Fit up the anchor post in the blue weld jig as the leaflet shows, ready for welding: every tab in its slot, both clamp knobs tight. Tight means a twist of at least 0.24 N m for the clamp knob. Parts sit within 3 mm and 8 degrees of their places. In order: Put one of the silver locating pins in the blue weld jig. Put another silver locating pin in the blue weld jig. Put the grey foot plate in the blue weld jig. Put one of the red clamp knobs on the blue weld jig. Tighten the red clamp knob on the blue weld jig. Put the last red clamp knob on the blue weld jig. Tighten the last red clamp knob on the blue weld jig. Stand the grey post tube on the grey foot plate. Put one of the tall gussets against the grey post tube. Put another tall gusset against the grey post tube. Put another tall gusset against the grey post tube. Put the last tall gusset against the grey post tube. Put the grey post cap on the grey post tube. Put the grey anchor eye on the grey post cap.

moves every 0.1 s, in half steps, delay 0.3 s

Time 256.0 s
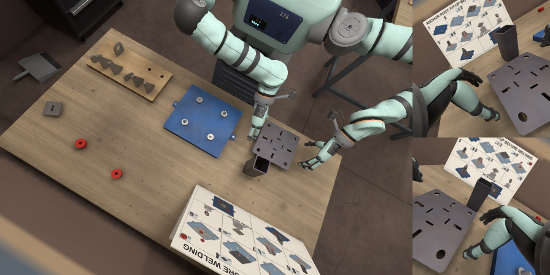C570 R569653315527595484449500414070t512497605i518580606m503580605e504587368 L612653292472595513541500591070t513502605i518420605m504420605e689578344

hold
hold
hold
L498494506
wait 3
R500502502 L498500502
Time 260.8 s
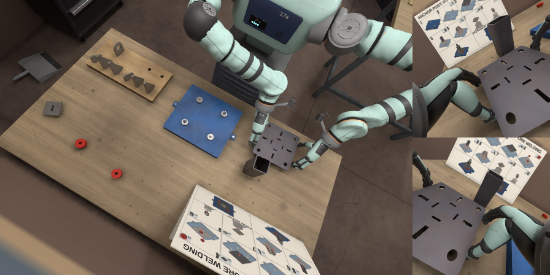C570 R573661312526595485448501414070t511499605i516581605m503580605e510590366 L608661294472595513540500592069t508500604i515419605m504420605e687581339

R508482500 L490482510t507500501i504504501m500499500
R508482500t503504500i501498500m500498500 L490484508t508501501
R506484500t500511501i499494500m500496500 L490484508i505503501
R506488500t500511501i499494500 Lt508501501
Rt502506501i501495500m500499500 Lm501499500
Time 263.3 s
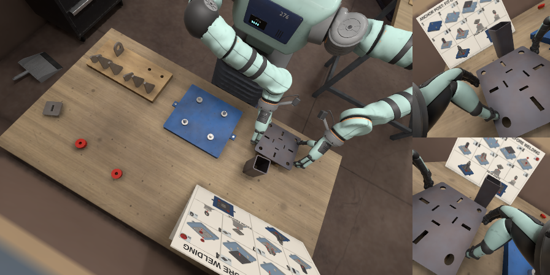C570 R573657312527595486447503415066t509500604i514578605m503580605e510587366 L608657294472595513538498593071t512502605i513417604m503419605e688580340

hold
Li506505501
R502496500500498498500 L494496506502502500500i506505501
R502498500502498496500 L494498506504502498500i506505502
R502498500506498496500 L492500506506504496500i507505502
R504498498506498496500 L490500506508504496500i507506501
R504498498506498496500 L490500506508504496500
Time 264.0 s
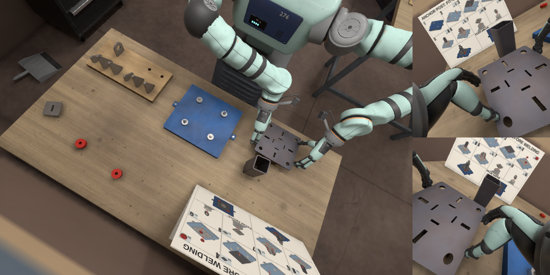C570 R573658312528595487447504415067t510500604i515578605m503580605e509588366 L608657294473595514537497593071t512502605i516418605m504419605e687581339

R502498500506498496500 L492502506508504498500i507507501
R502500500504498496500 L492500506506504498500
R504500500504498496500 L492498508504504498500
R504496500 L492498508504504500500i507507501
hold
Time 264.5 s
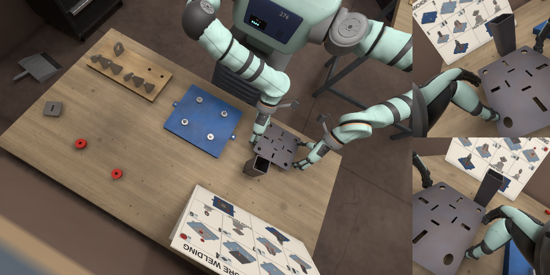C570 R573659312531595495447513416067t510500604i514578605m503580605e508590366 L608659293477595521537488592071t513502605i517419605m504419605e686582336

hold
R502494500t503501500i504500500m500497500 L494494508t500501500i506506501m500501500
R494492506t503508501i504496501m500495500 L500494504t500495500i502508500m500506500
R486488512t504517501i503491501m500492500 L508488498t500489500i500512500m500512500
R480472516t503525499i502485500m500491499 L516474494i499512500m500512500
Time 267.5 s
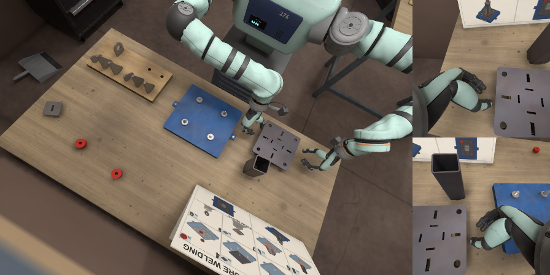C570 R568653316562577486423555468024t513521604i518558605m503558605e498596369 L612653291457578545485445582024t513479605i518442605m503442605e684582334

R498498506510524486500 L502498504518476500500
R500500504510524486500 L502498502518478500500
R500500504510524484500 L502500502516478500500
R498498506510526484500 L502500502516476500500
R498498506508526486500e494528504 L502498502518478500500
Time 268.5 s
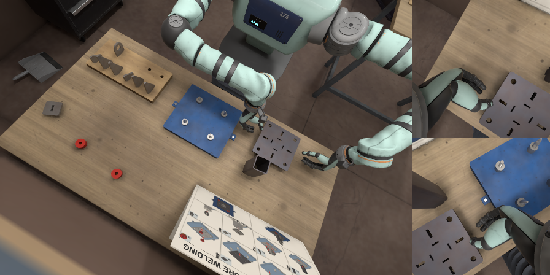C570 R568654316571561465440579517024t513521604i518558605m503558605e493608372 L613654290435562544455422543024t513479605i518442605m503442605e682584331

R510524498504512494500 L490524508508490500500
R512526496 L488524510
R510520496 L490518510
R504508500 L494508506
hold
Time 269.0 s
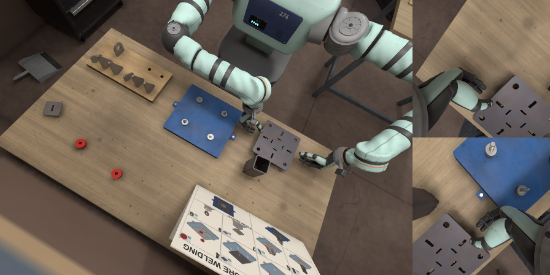C570 R570658315571557459450582529024t513521604i518558605m503558605e494614372 L611658291429557542451418529024t513479605i518442605m503442605e681586329

hold
hold
R502498502
R504498500 L498496504
R506496498 L494496508
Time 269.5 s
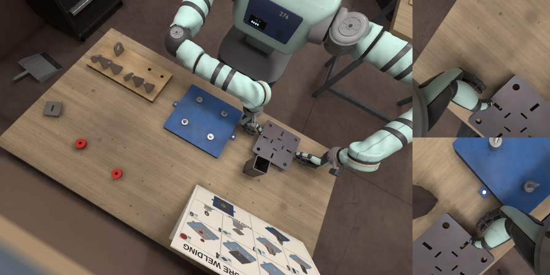C570 R570660315571557459450582529024t513521604i518558605m503558605e495615372 L610660292429557542451418529024t513479605i518442605m503442605e680587328

R506496498 L490496508
R508496498 L490498508
R510496498 L490498508
R510498496 L492496508
R508498496 L492496508
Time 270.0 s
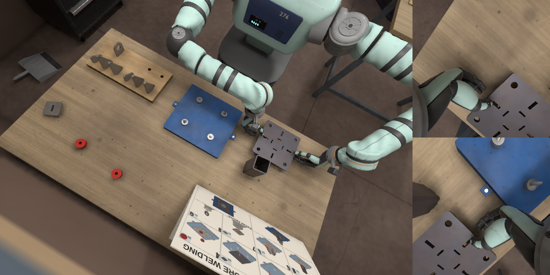C570 R572660313571557459450582529024t513521604i518558605m503558605e497615371 L608660293429557542451418529024t513479605i518442605m503442605e680587328

R508496496500500498500 L490498506
R508496496 L490498506
R508498496 L490496508
R508496498 L492496508
R506496500 L494496506
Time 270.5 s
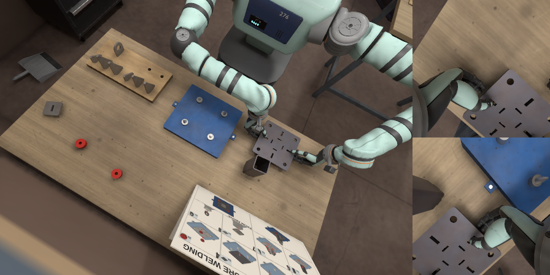C570 R575660311571557459451582529024t513521604i518558605m503558605e500615370 L606660294429557542451418529024t513479605i518442605m503442605e679588327

hold
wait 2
Rt500505500i500495500m500495500 Lt500493500i500504500m500505500
hold
Ri500495500m500495500 Lt500493499i500504500m500505500
Rt500504500i500495500m500495500 Lt500494499i500504500m500505500
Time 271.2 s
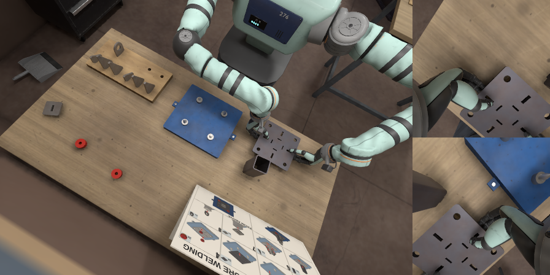C570 R576660311571557459451582529024t513521604i518558605m503557605e502615369 L605660295429557542451418529024t513479605i518442605m503442605e679588327

Rt500504500i500495500m500495500 Lt500495500i500504500m500505500
Rt500504500i500494500m500495500 Li500505500m500505500
Rt500504500i500494500m500495500 Lt500501500i500505500m500505500
Rt500499500m500495500 Li500505500m500500499
Rt500505498i499496498m500499499 Lt501490497i500505498m500503498
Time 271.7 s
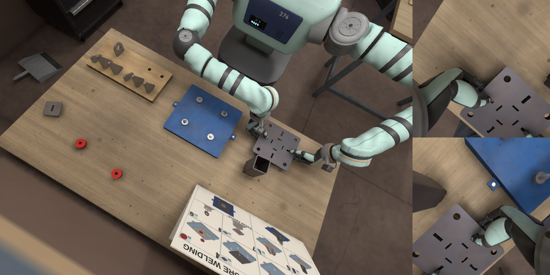C570 R576660311571557459451582529009t513528604i518550606m503549605e502615369 L605660295429557542451418529007t513469605i518449605m503450605e679588327

Rt502515494i499489495m501496497 Lt502480492i499510495m500506497
Rt503525489i499484492m501494495 Lt503472487i499515492m501509496
Rt504525488i499483492m501492495 Lt503475488
Rt504523490m500492496
Lm500509496
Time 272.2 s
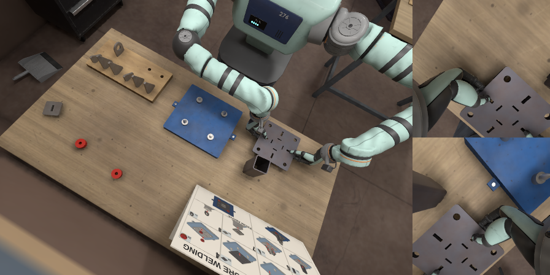C570 R576661311571557459451582529004t512531604i518547605m504547605e502615369 L605660295429557542451418529003t513467604i517452605m503452605e679588327

Rt505522490
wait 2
R500492504 L500494502
R500488504 L500490502
R498482504 L500484504
R498478506 L500478504
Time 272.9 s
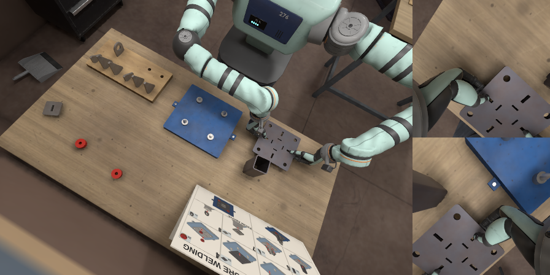C570 R576660310571556459451583529001t511533603i515546605m503547605e502615369 L605660295429557542451418529002t513466604i517452604m504452605e679588327

R498478508 L500474504
R498476506 L500474504
R498480504 L500480502
R498486504 L500486502
Lt504478489i499516493m500510494
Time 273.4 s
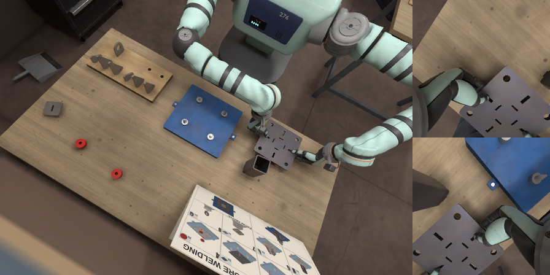C570 R577657311571557459451582529001t510533603i515546605m503547605e501612369 L605657295429557542451418529001t513465603i517451605m504451605e680586328

L500492504
hold
hold
hold
Rt507521491i502482492m501491495
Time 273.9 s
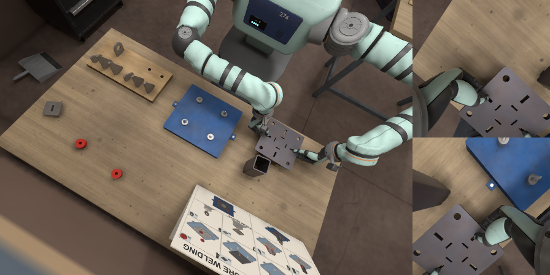C570 R577655311571557459451582529001t510533603i515547605m503547605e501611369 L604655295429557542451418529001t512465603i514451605m503451605e680586328

hold
R498494506
hold
R496494506
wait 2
R494488508 L496488504498498498500t505479490i503517493
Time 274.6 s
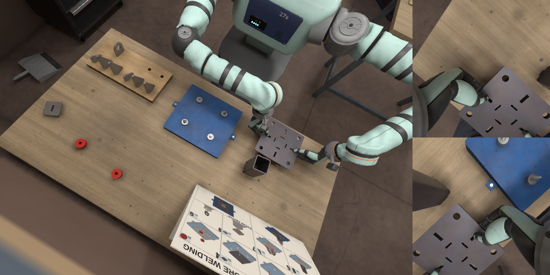C570 R576655311572556459451583529001t511533603i516547605m504547605e501611369 L604655295429557542451418529001t511465603i514451604m503451605e680586328

R488482510 L490480508
R478472514498500500500 L482472514
R470466520498498500500 L474468518498498498500i496514494m500511495
R462470524 L466470524
R456478526 L460476524498500498500e482496484
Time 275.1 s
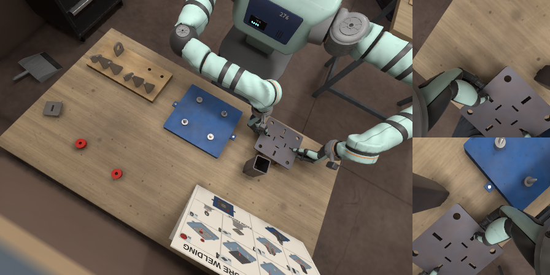C570 R574652312572556458451583528001t511533603i516546605m504547605e498610370 L602652296429557541451418529001t514466604i522452605m504451605e680585328

R450486528e458504524 L454486526i498516493e474500478
R448492530 L452490528
R450494532 L452494528
R450494532 L452494526
R448494532 L452494526
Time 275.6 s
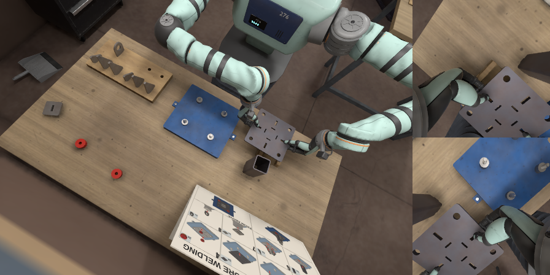C570 R562648319572556458451583527001t512533603i516546605m504547605e486609376 L590648303429558540450419529002t513465603i518451605m502451605e675585324

R446494530 L452494526
R446494528 L454496526
R448494528 L454496528
R448494526 L452496524
R448494522 L452496520
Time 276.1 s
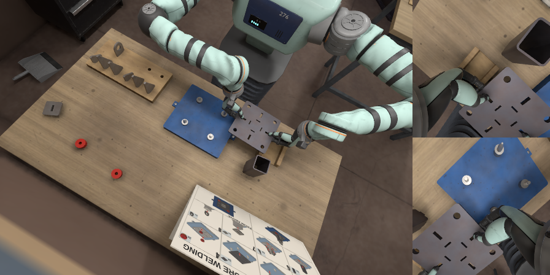C570 R548648326572556459451583527001t512533604i516546605m504546605e474609385 L576648310429558540450419529002t512466604i518451605m502451605e666587317

R446494518 L450496516
R444496516 L448494514
R444496516 L448496512e440496480
R444494514 L448498512e436480484
R444494512t507521490i500484492m500490494 L448496512e434466490
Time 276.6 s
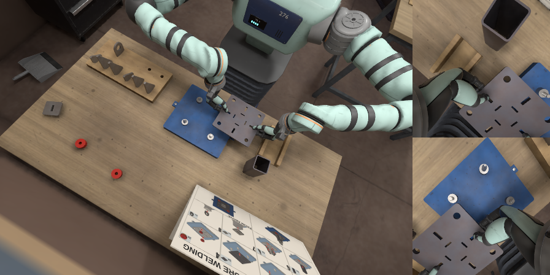C570 R534648331572556459451583527001t512533604i516546605m504547605e465608396 L562648314429558540450419529002t512466604i518451605m502451605e653589311

R444494512 L448494512e432464494
R444494514 L448496514e430470496
R446496516t506520490i498485493m501491495 L448500514e432478498
R446496514 L446496512e432484500
R448496514 L450496514e436488502
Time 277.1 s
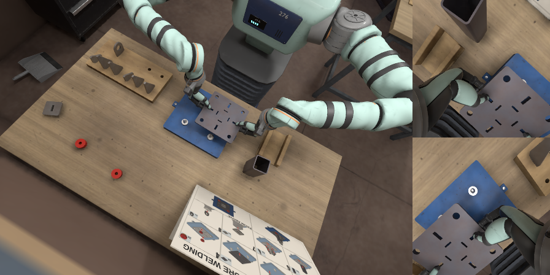C570 R518648334572556459451583527000t513533603i519546605m503546605e458606407 L546649318429558540450418529002t513466604i518451605m502451606e636582308

R460506512i496487494m500489494 L464508512i499516492m502512493e448496502
R474514508 L478516506
R488518506 L494520502
R498512504 L504516502
R502504502 L508506500
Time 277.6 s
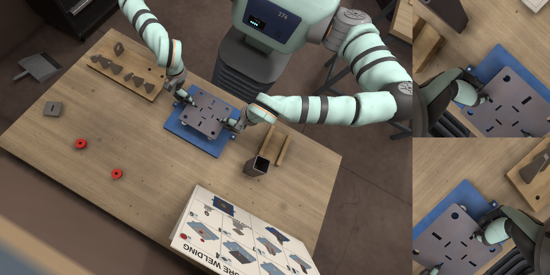C570 R506651336572556459452583527000t514533603i521546605m504547605e455606415 L534652320429558540450419529002t513466604i520452605m504451606e622580308

hold
hold
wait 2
L506496500500500498500
R502494504502500500500 L508496500500500496500t504479490
R504496504504500498500 L510496500500500494500
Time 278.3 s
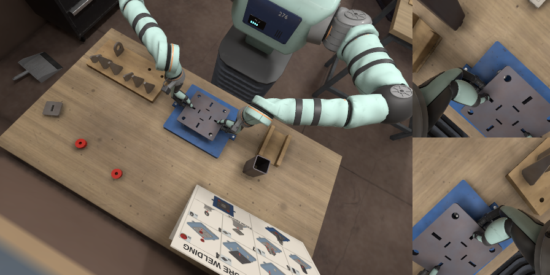C570 R506654336572556459451583527000t514533603i521546605m503547605e455607415 L534654320429558540450418529002t514466604i521452605m504451605e621581308

R504496504504500496500 L510496500500498494500
R504496504502500496500t505519491i496486493 L510496500502498494500
R504496504502500496500 L510496500502500494500
R504498504504498496500
R504502504i498484492 L508500500500498496500
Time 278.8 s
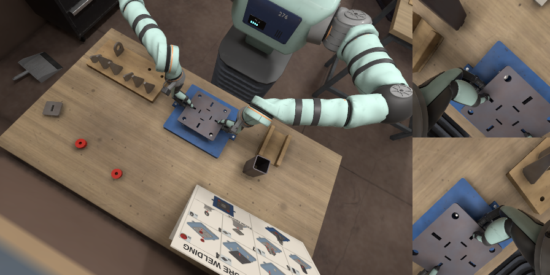C570 R507654336573555460453584529001t514533603i520546605m503547605e455608414 L535654321431559541447420527002t514466604i521452605m504451605e621581308

R504504502 L508504500e490498502
R502502502 L508504500e488498502
R500500504i496486493m501489493 L506502500i496517492e490496502
R500500504 L506502500e490496502
Le492496502
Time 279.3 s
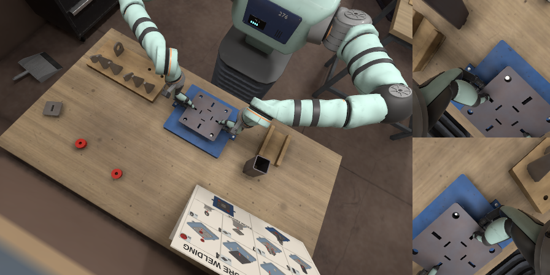C570 R508656336575554462455584530000t514533603i521546605m503547605e455609414 L536655320432560541445420525002t514466604i521452605m504451605e620580308

Lt506479490i501516493m500512493
hold
Ri498485493m499488493
Li496517492
hold
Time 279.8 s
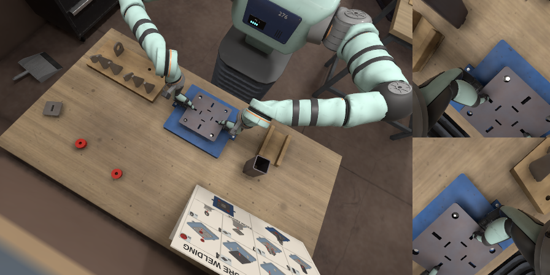C570 R507657336575553462455584530001t514533603i518546605m505547605e455610414 L535656320432560541445420525002t514466604i521452605m503452605e619579309

Rm501490493
R502496504 L506496500
L508498500
R500498502498500502500 L508500500498500500500e494496502
R500500502m499488493 L508502502496498500500i500516493m501512493e490490504
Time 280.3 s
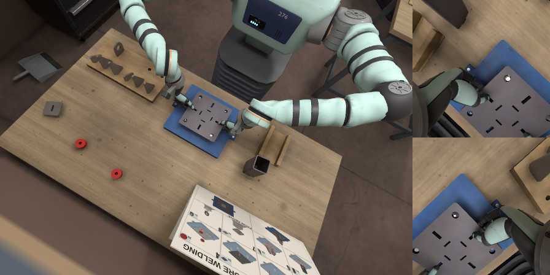C570 R507657336575553462455584530001t515533603i521546605m504546605e455610414 L535656320432560541445420525002t513466604i517451605m503452605e619579309

R502500502 L508502502e490490504
R502502502500498502500m501489494 L508504500e490498502
R502500502m504492496 L508502498
R502500502500500502500 L508504498
R502502502t503519491m501489494 L508504500
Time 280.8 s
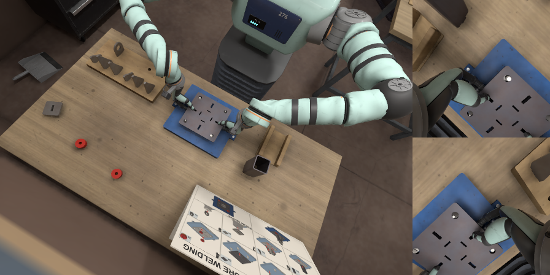C570 R507658336575553461455585529001t514533603i521546605m500546604e455611414 L536658321431560540446420526002t514466604i518451605m502452605e618577309

R500504502 L508504498
R502496500 L504496500500500500500
L504494498500500498500
hold
Lt503478490i498516492m502512492
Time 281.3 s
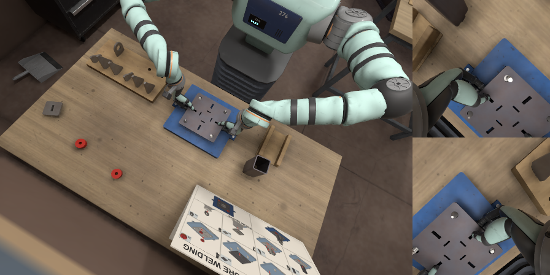C570 R508659337575554462454584529001t516532603i521546605m505546605e456611414 L536659321431560540446420526002t514467604i519452605m502452605e618578309

hold
hold
L506496502
R502494502 L504494502500500500500
hold
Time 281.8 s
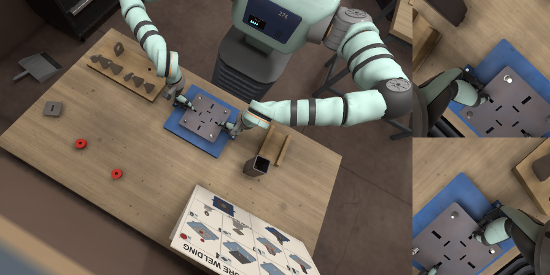C570 R507659336575554462454584529001t516532603i521546605m505546605e455611414 L536659320431560540446420526002t513467604i518452605m501452605e618578309

Rt501520492m499489493
hold
L504494502500500500500
hold
hold
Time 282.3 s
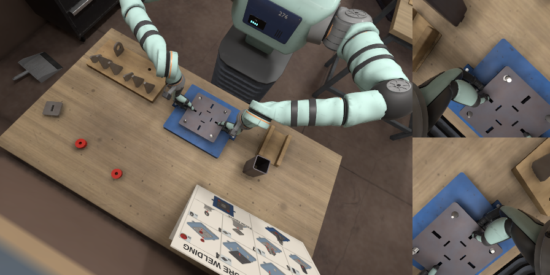C570 R507659336575554462455584529001t515533603i521546605m504546605e455611414 L535659320430559541446419525002t513466604i517452605m501452605e618578309

hold
Rt502519492m501490494 Lt503481491i499516493m503513492
R502496502t501509496i497493497m501495497 L504498502498500498500t501490497i500508497m502506497
Rt500499500i500501500m501500500 L506498502498500496500t501500500i501500500m499500500
R502496500m500501500 L508496502498500496500t501501500i501499500m499499500
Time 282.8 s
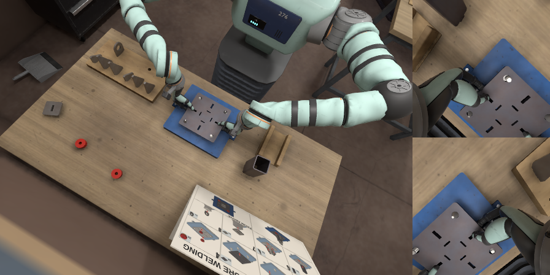C570 R507659336575553461455585528001t515533604i521546605m502546605e455611414 L535659320430559541447419525002t513466604i517452605m501452605e619578309

Rt500498500i501501500m500501500 Lt500501500i500499500m499498500
Rt500498500i501501499m500502499 Lt500502499i500499499m500498499
Rt500496500i501502499m500504499 Lt500503499i500498499m500497499
Rt501496500i501503499m500505499 L504498500m500496500
Rt500498500i500503500m500505500 Li500498500m499496500
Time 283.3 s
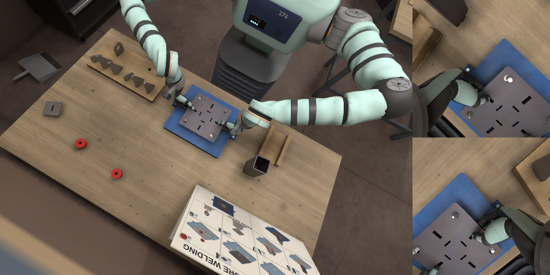C570 R507659336575554462454584529005t515531604i521549605m503547605e456611414 L536659321431560540445420526006t513468604i517449605m501450605e618578309

Rt500499500m500505500 Lm499496500
Ri500500501m500505500 Lt500500501i500501501m499495500
Ri500499500 Li500503500
R498498502i500499500m500506501 L502496500
L504496500m499494501
